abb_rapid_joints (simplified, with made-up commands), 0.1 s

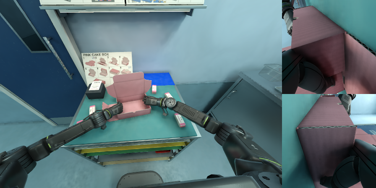R joints 38 40 -60 87 111 -20 -110, 576 -84 899, 71 28 -64, -9 95 31, 5, tips 9 25 104, 17 41 102, 4 45 104, -11 48 102, -23 52 93. L joints 35 47 -66 107 6 -27 -19, 544 120 899, 84 12 -53, -13 99 2, 0, tips 9 -34 103, 17 -43 105, 5 -43 106, -11 -43 101, -23 -42 91. Torso joints 780. Base. Head -5 46. Camera 125 -7 1452, 69 -6 -72, -9 -100 0
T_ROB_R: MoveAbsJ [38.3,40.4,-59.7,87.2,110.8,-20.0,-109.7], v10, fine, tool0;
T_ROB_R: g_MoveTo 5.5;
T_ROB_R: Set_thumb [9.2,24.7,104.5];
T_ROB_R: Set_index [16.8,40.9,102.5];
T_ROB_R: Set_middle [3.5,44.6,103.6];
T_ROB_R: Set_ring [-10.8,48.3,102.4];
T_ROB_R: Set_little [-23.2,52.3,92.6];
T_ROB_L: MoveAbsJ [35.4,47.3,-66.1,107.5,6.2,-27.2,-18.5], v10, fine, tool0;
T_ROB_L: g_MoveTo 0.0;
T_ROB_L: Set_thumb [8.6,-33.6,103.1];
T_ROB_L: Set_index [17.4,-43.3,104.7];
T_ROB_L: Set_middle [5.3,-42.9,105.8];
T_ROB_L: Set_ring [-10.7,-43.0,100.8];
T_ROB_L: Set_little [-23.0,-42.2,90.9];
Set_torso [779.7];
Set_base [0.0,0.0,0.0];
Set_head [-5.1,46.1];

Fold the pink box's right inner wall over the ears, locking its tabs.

T_ROB_R: MoveAbsJ [32.9,37.0,-53.3,84.0,116.7,-23.0,-120.2], v300, fine, tool0;
T_ROB_R: g_MoveTo 0.0;
T_ROB_R: Set_thumb [15.4,54.0,92.7];
T_ROB_R: Set_index [16.4,35.3,99.7];
T_ROB_R: Set_middle [3.6,41.3,102.1];
T_ROB_R: Set_ring [-10.5,44.6,101.3];
T_ROB_R: Set_little [-22.6,47.4,91.6];
T_ROB_L: MoveAbsJ [34.2,46.7,-65.4,106.0,4.0,-25.2,-18.5], v60, fine, tool0;
T_ROB_L: Set_thumb [18.4,-70.5,79.4];
T_ROB_L: Set_index [16.0,-24.1,94.1];
T_ROB_L: Set_middle [4.0,-30.8,98.6];
T_ROB_L: Set_ring [-10.1,-39.5,99.6];
T_ROB_L: Set_little [-22.9,-42.1,90.9];
Set_torso [777.8];
Set_base [-0.1,0.0,0.0];
Set_head [-5.3,46.0];
